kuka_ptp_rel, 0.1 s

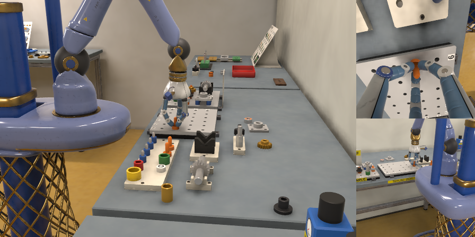R joints -17 22 -8 129 8 32 -137, 390 66 38, -5 1 -100, -77 64 5, 10, tips 0 -11 146, 12 7 148, -13 7 147. Torso joints 530. Base. Camera 578 -1182 446, -14 94 -30, 99 14 -1

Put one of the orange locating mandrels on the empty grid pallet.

GRIP(17.1)
SET_thumb({thumb_x 0.0, thumb_y -8.1, thumb_z 2.4})
SET_index({index_x 9.5, index_y 5.5, index_z 3.4})
SET_middle({middle_x -9.0, middle_y 4.9, middle_z 3.5})
